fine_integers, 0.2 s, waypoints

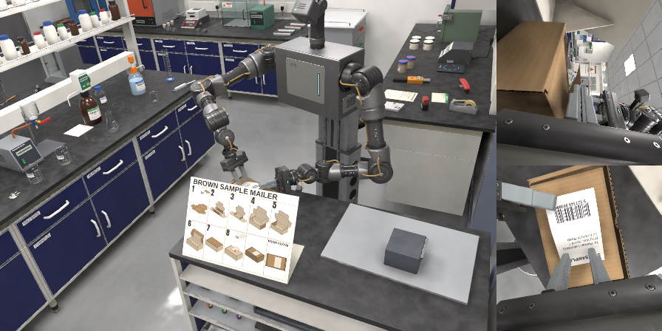R 519 -29 988, -2 37 -93, 100 3 -1, 30. L 490 63 989, 91 -41 0, -7 -16 98, 0. Base. Camera 1415 1117 1995, -53 -65 -54, -73 68 -9
51870,-2878,98753,-19756,-20402,-3679,2989,48958,6293,98860,14789,7815,10248,0,0,0,0

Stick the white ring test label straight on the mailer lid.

51970,-2782,98435,-19719,-20315,-3520,2989,48969,6304,98858,14787,7816,10247,112,2,4,0
